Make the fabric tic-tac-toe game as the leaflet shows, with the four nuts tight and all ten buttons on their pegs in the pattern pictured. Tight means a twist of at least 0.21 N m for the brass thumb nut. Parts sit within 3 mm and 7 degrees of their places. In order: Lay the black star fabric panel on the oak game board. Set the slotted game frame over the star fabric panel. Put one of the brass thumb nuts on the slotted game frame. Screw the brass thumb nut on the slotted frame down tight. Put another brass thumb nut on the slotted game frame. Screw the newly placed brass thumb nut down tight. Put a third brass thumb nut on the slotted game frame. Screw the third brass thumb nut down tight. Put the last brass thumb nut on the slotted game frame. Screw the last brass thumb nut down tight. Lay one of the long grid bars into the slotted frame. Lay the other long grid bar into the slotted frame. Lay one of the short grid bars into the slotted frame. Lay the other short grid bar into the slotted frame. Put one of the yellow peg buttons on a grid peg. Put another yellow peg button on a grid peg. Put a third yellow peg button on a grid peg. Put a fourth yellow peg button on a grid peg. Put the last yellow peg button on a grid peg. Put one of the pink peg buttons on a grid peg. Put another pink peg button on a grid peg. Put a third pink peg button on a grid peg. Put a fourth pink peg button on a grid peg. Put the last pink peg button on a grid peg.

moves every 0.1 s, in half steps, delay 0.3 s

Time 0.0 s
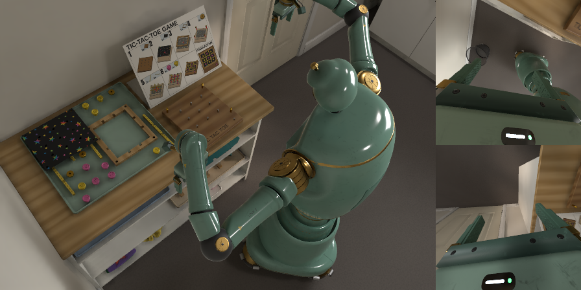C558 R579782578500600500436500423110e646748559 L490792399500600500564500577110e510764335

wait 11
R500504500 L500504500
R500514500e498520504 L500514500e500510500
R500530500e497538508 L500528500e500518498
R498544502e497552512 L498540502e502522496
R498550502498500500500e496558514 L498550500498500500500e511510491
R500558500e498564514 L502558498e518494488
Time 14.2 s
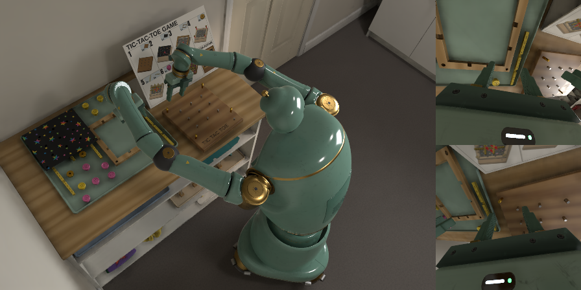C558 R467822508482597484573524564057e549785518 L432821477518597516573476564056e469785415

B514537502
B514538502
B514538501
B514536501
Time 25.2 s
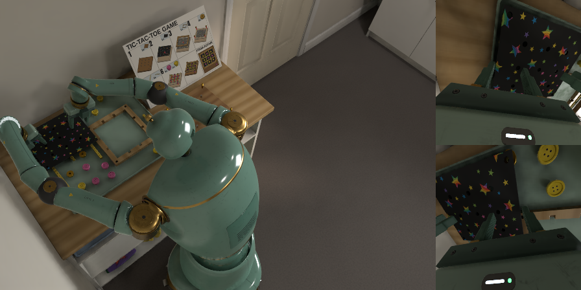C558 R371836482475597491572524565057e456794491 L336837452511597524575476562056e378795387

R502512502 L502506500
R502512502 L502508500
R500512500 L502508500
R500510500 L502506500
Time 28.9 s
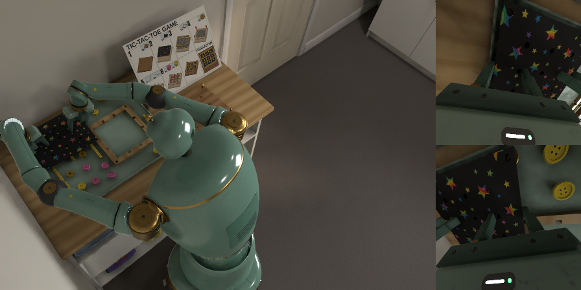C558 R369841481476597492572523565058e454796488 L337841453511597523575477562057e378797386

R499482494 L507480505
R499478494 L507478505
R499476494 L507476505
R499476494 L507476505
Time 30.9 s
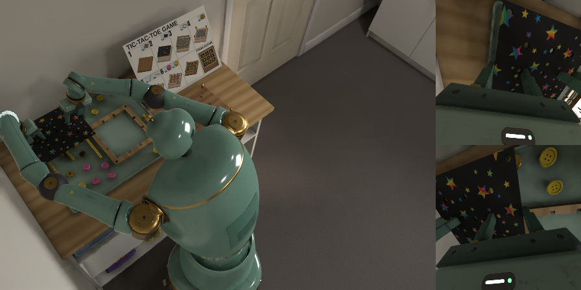C558 R369830481476597492572523565058e454790483 L337830453511597523575477562057e380791389

B497495500
L505498505 B496494500
B496494500
B495493500
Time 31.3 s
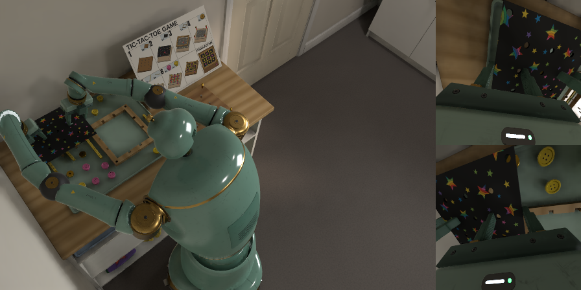C558 R370830482476597492572523565058e455790483 L338830453511597523575477562057e381791389

B495492500
B494491500
B494491500
B494491500
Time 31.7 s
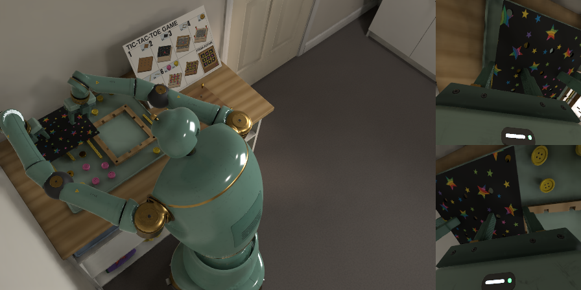C558 R373830483476597492572523565058e458790484 L341830454511597523575477562057e384791390

B494492500
B494492500
B494492500
B494492500
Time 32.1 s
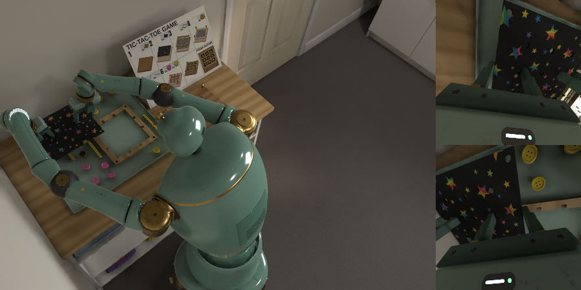C558 R378830484476597492572523565058e462790486 L346830456511597523575477562057e388791391

B495492500
B496493500
B496494500
B497496500
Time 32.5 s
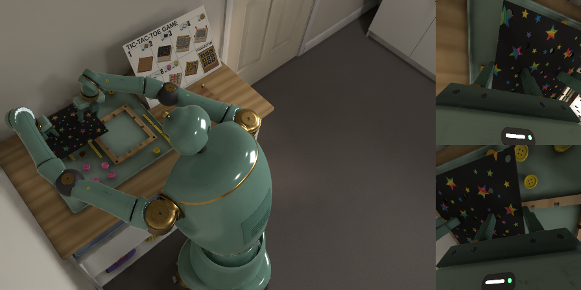C558 R382830485476597492572523565058e466790487 L350830457511597523575477562057e392791392

B498497500
B498498500
hold
B500499500
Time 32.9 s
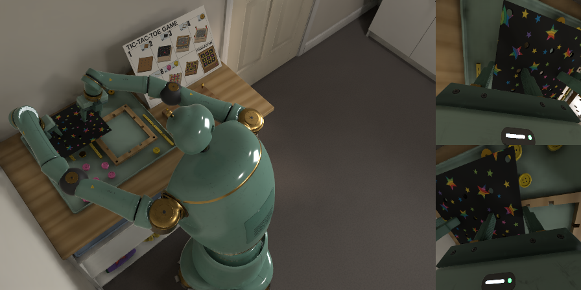C558 R384830486476597492572523565058e469790488 L352830458511597523575477562057e395791393

B499498500
B498498500
B498497500
B497496500
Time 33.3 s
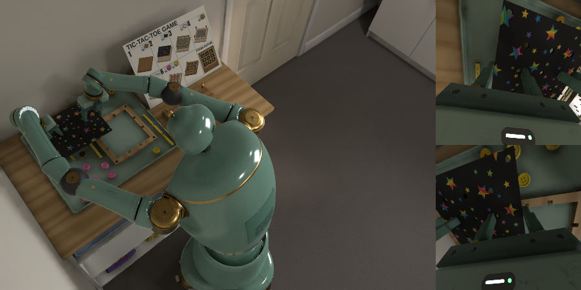C558 R385830486476597492572523565058e469790488 L353830458511597523575477562057e395791394

B496495500
B496494500
B496493500
B495492500
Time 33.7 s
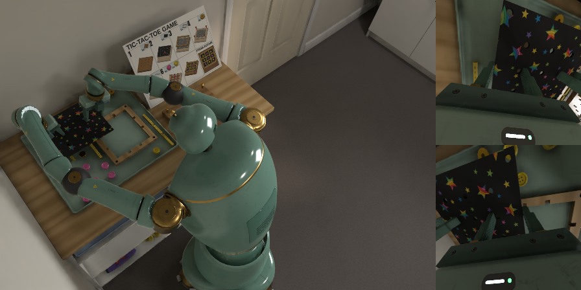C558 R387830487476597492572523565058e471790489 L355830459511597523575477562057e397791394

B494491500
B494491500
B494491500
B494491500
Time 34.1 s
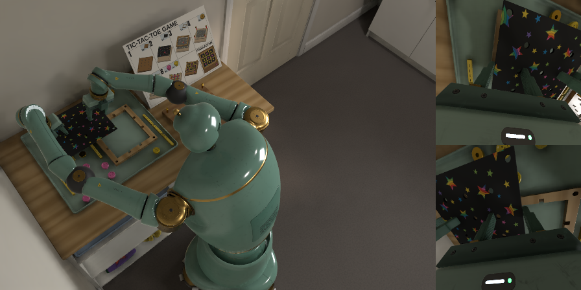C558 R390830488476597492572523565058e474790490 L358830460511597523575477562057e400791395

B494491500
B494492500
B494492500
B494492500
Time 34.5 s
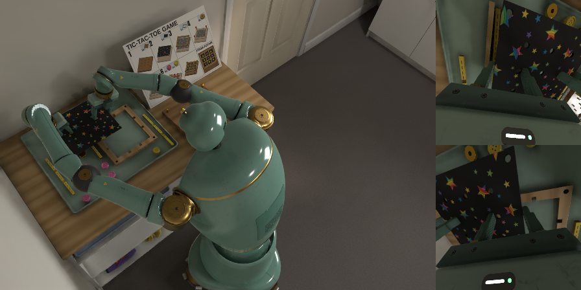C558 R394830489476597492572523565058e479790491 L362830461511597523575477562057e405791397

B495492500
B496493500
B496494500
B496495500
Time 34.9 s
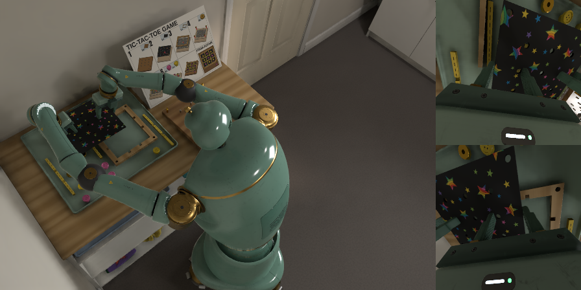C558 R399830491476597492572523565058e483790492 L367830463511597523575477562057e409791398

B497496500
B498497500
hold
hold
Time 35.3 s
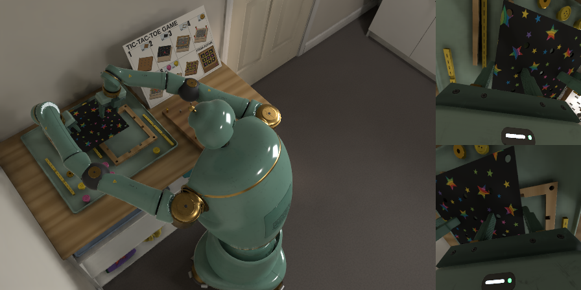C558 R401830492476597492572523565058e486790493 L369830463511597523575477562057e412791399

B499499500
hold
B498497500
B497496500
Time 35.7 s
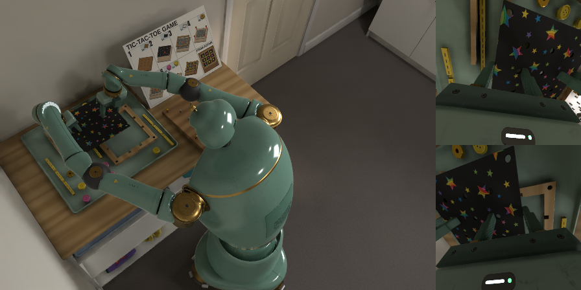C558 R402830492476597492572523565058e487790494 L370830464511597523575477562057e413791399

B496495500
B496494500
B496493501
B495492500
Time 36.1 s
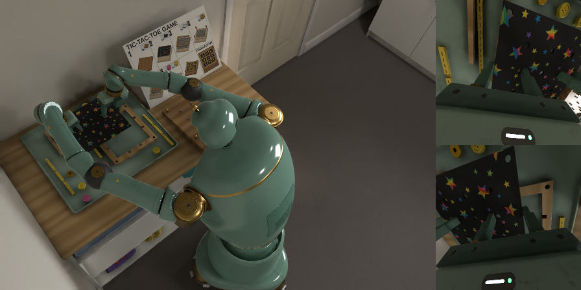C558 R404830492476597492572523565058e488790494 L372830464511597523575477562057e414791400

B494492500
B494492500
B494491500
B494491500
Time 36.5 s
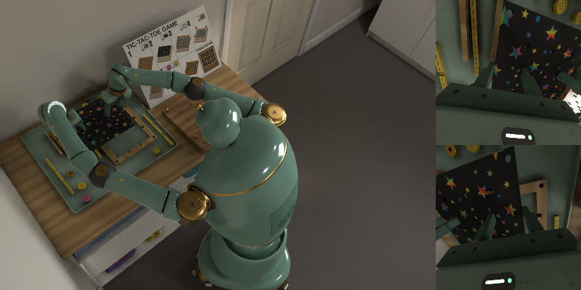C558 R407830493476597492572523565058e491790495 L375830465511597523575477562057e417791401

B494491500
B494492500
B494492500
B495493500
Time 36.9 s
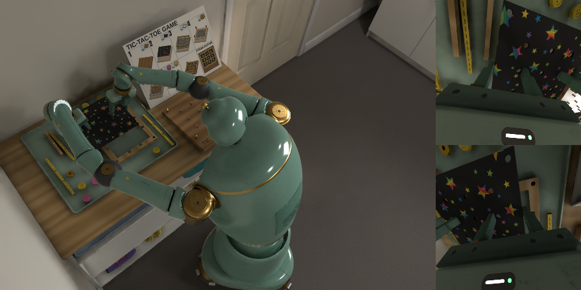C558 R411830495476597492572523565058e495790496 L379830467511597523575477562057e421791402

B496493500
B496494500
B497495500
B497496500
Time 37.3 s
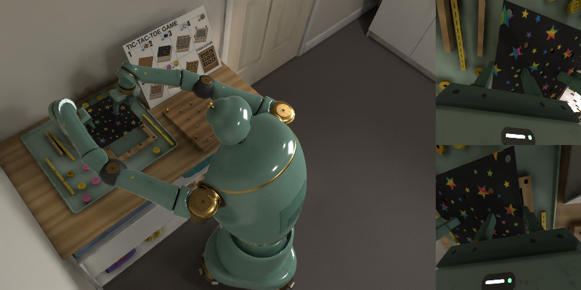C558 R415830496476597492572523565058e499790498 L383830468511597523575477562057e425791403

hold
hold
B499498500
B497495500
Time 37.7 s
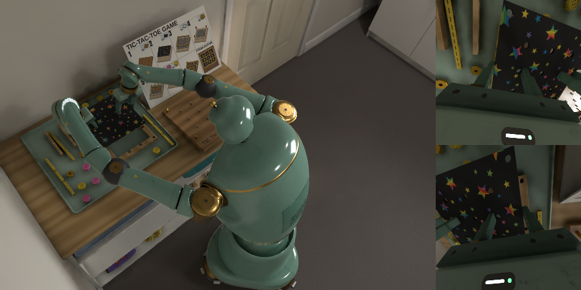C558 R417830497476597492572523565058e502790499 L385830468511597523575477562057e428791404

B496494500
hold
hold
hold
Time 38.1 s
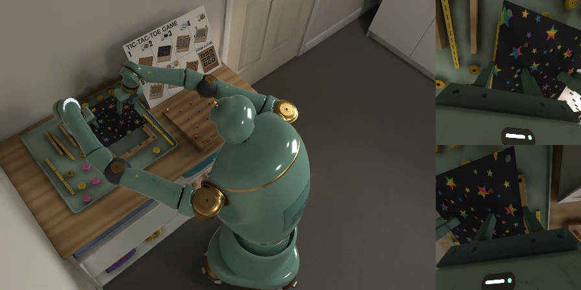C558 R419830497476597492572523565058e503790499 L387830469511597523575477562057e429791404

hold
hold
hold
hold
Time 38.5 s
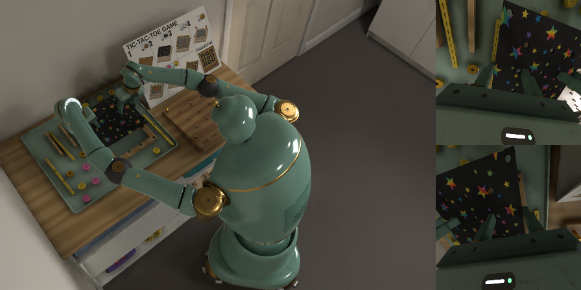C558 R419830497476597492572523565058e504790499 L387830469511597523575477562057e430791405

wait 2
R501498490 L512498501
R506498487 L516498498
R512498483 L523496495
R516498480 L527496493
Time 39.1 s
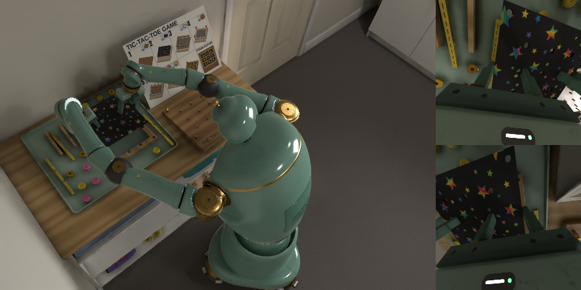C558 R419830497476597492572523565058e504790499 L387830469511597523575477562057e430791405

R523498477 L531498490
R525498473 L534498486
R530498469 L540498483
R534498468 L545498479502500496500
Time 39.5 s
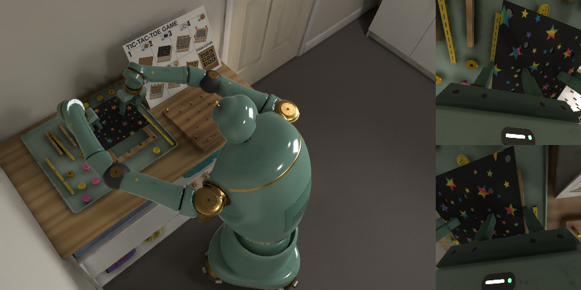C558 R422830495476597492572523565059e506789506 L390830467510597523575477562057e428791399

R538498466498496502500 L551498476
R542498467 L553496476
R546498467 L557496478
R550498472 L559498481
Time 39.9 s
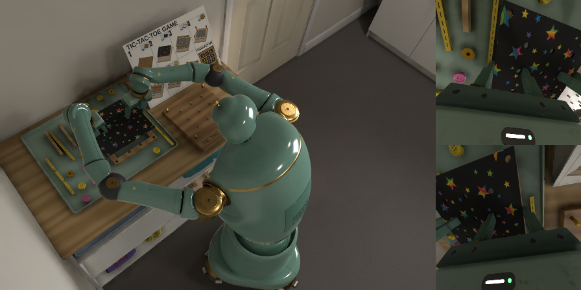C558 R428830491476597492572523565059e510789514 L396830463510597523574477563057e427792389

R551498476 L560496483502500498500
R554498484 L560496489
R555498492498496500500 L559496495
R556498501 L559498499500500496500
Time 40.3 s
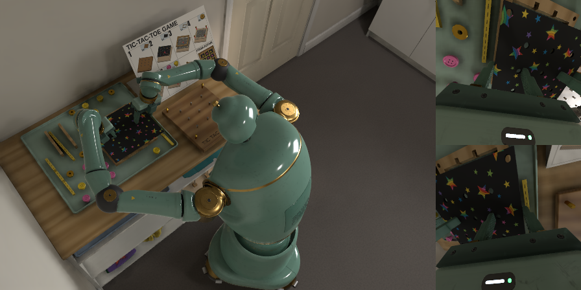C558 R438830486475597492571523566058e515789522 L406830457510597523574477563057e426792378

R558498507 L556498503
R559498513 L553498508
R556498521500498500500 L551498514
R552500522 L550498520
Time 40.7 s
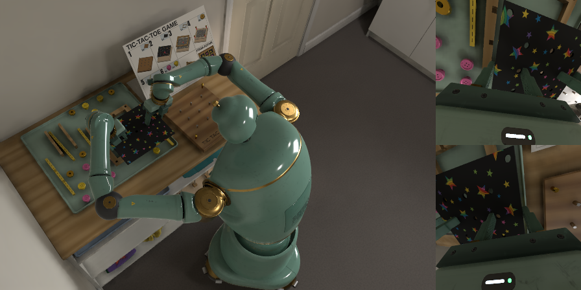C558 R449830484476597492571524567058e521790529 L418829455510597524574477563056e427791373

R548500522 L551500526500498498500
R546500523 L553500530
R543498525 L553500532
R541498527500498500500 L551498532
